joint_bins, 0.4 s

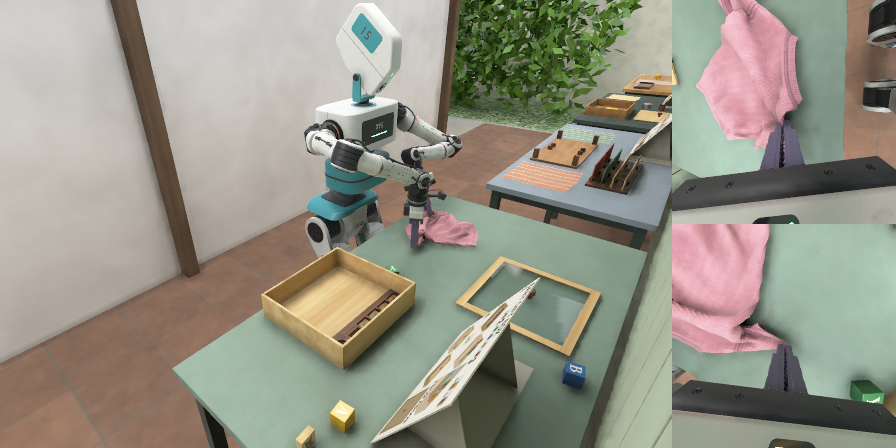R joints 99 32 -119 107 91 -64 40, 420 -134 33, 0 1 -100, 54 -84 -1, 2. L joints 52 40 -89 142 28 -101 8, 329 127 26, 43 0 -90, -90 -6 -43, 3. Torso joints 360. Base. Camera 1051 -1226 801, -60 64 -48, 74 67 -3

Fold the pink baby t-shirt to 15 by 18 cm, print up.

124 119 128 126 124 128 140 0 128 128 128 128 128 128 128 3 128 128 128 128
